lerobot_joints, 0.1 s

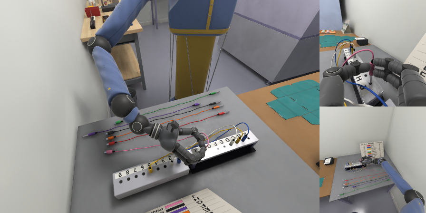R joints 54 34 -67 79 -34 28 131, 885 50 137, 11 96 -26, 99 -10 4, 4, tips 0 -16 159, 15 10 160, -15 11 161. Torso joints 793. Base. Camera 1154 -40 652, -66 -17 -73, -19 98 -5
{"j1.pos": 53.6, "j2.pos": 33.6, "j3.pos": -67.5, "j4.pos": 78.9, "j5.pos": -34.1, "j6.pos": 28.3, "j7.pos": 131.1, "grip.pos": 3, "thumb_x.pos": 0.0, "thumb_y.pos": -16.0, "thumb_z.pos": 158.7, "index_x.pos": 15.2, "index_y.pos": 10.0, "index_z.pos": 159.7, "middle_x.pos": -15.2, "middle_y.pos": 11.5, "middle_z.pos": 160.8, "t1.pos": 793.3, "forward.pos": 0.0, "left.pos": 0.0, "turn_left.pos": 0.0}

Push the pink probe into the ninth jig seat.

{"j1.pos": 53.5, "j2.pos": 33.5, "j3.pos": -67.5, "j4.pos": 78.5, "j5.pos": -34.1, "j6.pos": 28.4, "j7.pos": 130.9, "grip.pos": 0, "thumb_x.pos": 0.0, "thumb_y.pos": -12.7, "thumb_z.pos": 157.2, "index_x.pos": 15.2, "index_y.pos": 8.3, "index_z.pos": 158.8, "middle_x.pos": -15.2, "middle_y.pos": 7.0, "middle_z.pos": 158.6, "t1.pos": 793.3, "forward.pos": 0.0, "left.pos": 0.0, "turn_left.pos": 0.0}
